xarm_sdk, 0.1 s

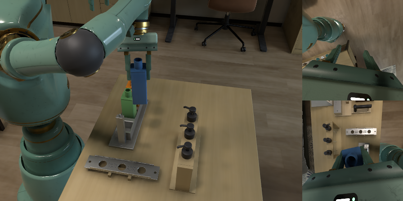R 387 -310 293, -8 -40 -91, -98 22 -1, 44. L 331 236 293, -7 11 -99, 86 51 0, 68. Base. Camera 265 -966 776, 18 73 -66, 97 -24 0
right.set_servo_cartesian([387.5, -310.5, 292.6, -179.2, -24.2, -102.8])
right.set_gripper_position(343)
left.set_servo_cartesian([331.0, 236.3, 292.8, -180.0, -7.4, 120.9])
left.set_gripper_position(528)
base.move(0.0, 0.0, 0.0)

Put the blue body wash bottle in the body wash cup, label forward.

right.set_servo_cartesian([353.0, -284.4, 276.3, -179.8, -23.7, -111.1])
right.set_gripper_position(267)
left.set_servo_cartesian([331.2, 236.6, 292.7, -180.0, -7.4, 120.9])
